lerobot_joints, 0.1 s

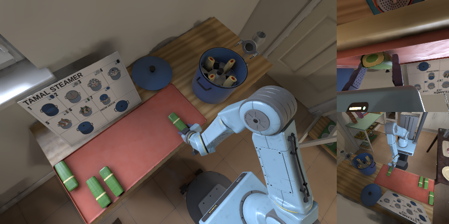R joints 12 51 14 134 24 -48 -5, 527 2 843, 59 0 -81, 0 100 0, 57. Torso joints 579. Base. Camera 457 237 1655, 23 -30 -93, -65 -76 8
{"j1.pos": 11.6, "j2.pos": 51.0, "j3.pos": 14.1, "j4.pos": 133.7, "j5.pos": 23.7, "j6.pos": -47.7, "j7.pos": -4.7, "grip.pos": 79, "t1.pos": 579.3, "forward.pos": 0.0, "left.pos": 0.0, "turn_left.pos": 0.0}

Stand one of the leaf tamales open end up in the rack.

{"j1.pos": 13.2, "j2.pos": 55.0, "j3.pos": 15.5, "j4.pos": 137.3, "j5.pos": 25.3, "j6.pos": -67.2, "j7.pos": 2.7, "grip.pos": 79, "t1.pos": 579.3, "forward.pos": -0.2, "left.pos": 0.0, "turn_left.pos": 0.0}
